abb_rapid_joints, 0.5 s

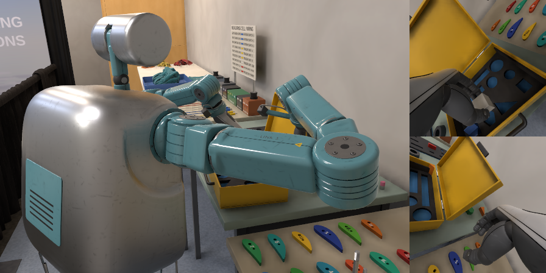R joints 91 89 -63 138 74 -77 51, 429 -333 982, 0 0 -100, 100 0 0, 44, tips 15 17 125, 21 76 126, 4 76 125. L joints 92 9 -74 106 63 -94 49, 446 -44 928, -13 20 -97, -75 62 22, 25, tips 15 -26 124, 20 -66 126, 5 -67 125. Torso joints 213. Base. Camera -363 -716 1347, 69 65 -33, 68 -74 -5
T_ROB_R: MoveAbsJ [91.4,88.6,-62.5,138.2,73.9,-77.2,51.0], vmax, fine, tool0;
T_ROB_R: g_MoveTo 43.6;
T_ROB_R: Set_thumb [15.2,17.3,124.6];
T_ROB_R: Set_index [21.1,76.2,125.5];
T_ROB_R: Set_middle [4.3,75.6,124.7];
T_ROB_L: MoveAbsJ [92.2,9.4,-73.9,106.2,62.7,-94.4,49.0], vmax, fine, tool0;
T_ROB_L: g_MoveTo 25.1;
T_ROB_L: Set_thumb [14.7,-26.5,124.2];
T_ROB_L: Set_index [20.5,-66.3,125.8];
T_ROB_L: Set_middle [4.7,-67.0,125.1];
Set_torso [213.2];
Set_base [0.0,0.0,0.0];

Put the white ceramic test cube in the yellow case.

T_ROB_R: g_MoveTo 43.4;
T_ROB_R: Set_thumb [15.1,17.7,124.5];
T_ROB_R: Set_index [21.1,75.7,125.5];
T_ROB_L: MoveAbsJ [91.3,6.8,-75.3,105.9,61.0,-94.3,51.0], vmax, fine, tool0;
T_ROB_L: g_MoveTo 10.3;
T_ROB_L: Set_thumb [16.1,-46.5,118.2];
T_ROB_L: Set_index [19.8,-52.0,121.4];
T_ROB_L: Set_middle [5.1,-59.1,122.5];
Set_base [0.0,-0.2,0.0];
